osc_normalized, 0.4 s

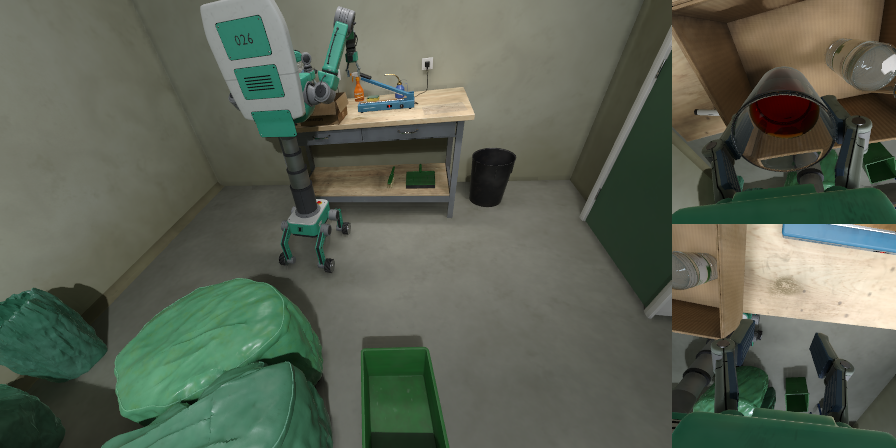R 515 -318 1194, 0 0 -100, 1 -100 0, 61. L 515 11 1112, 0 0 -100, 0 -100 0, 80. Base. Camera -1514 -950 1606, 71 34 -62, 32 -93 -16

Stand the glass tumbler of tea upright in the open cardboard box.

[0.000, 0.003, 0.001, 0.000, 0.000, 0.000, -0.05, -0.003, -0.005, -0.542, 0.000, 0.000, 0.000, -0.20, 0.000, 0.000, 0.000]
